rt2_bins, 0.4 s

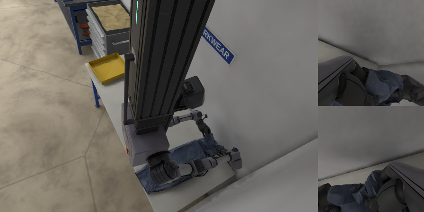R 621 -62 1047, -44 80 -40, 75 8 -66, 0, tips 14 43 122, 21 57 125, 5 58 125, -11 51 122, -29 52 109. L 600 23 1048, -10 -99 -9, -75 2 66, 0, tips 14 -35 125, 21 -50 125, 5 -49 126, -11 -48 122, -36 -86 110. Base. Camera -207 -438 2415, 30 50 -81, 94 -30 16

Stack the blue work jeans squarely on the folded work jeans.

0 106 121 103 124 139 132 255 128 128 128 128 128 128 128 128 128 128 128 128 128 128 128 105 120 103 131 138 125 254 128 128 128 128 128 128 128 128 128 128 128 128 128 128 128 128 128 128
